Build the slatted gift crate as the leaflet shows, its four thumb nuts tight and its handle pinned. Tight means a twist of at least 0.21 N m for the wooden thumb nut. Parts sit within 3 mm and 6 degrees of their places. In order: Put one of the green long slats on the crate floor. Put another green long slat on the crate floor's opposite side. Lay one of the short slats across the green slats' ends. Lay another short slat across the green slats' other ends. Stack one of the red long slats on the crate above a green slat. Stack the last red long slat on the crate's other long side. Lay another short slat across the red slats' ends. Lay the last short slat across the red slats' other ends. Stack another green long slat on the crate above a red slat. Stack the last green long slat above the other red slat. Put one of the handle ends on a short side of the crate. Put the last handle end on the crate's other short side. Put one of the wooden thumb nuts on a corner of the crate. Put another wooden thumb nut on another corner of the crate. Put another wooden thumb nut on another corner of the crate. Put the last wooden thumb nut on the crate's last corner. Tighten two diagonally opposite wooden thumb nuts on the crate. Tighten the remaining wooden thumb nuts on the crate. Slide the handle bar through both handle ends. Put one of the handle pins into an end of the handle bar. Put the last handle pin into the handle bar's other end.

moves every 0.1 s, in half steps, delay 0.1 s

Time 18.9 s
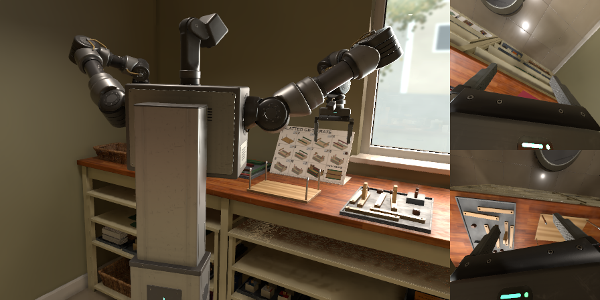C511 R601554585500600500402500522110e613471525 L404561650500600500402500522110e357473614

hold
R500494500 L500494500
R500480500e500482500 L500480500e500482500
R500462500e500464500 L500462500e500464500
R500450500e500450500 L500450500e500450500
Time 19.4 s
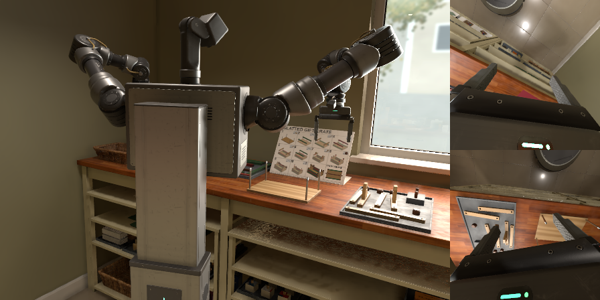C511 R601551585500600500402500522110e613470525 L404559650500600500402500522110e357472613

R500450497e498450499 L498450499e501450498
R498456499e500454500 L498456499e500454500
R500470500e503466502 L500468500e499466502
hold
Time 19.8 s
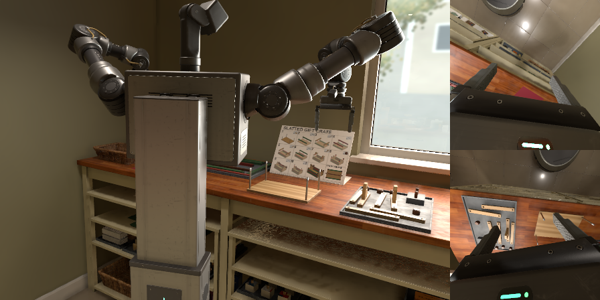C511 R601542585500600500402500522110e613461525 L404550650500600500402500522110e357463613

R500498500
L500502500
hold
hold
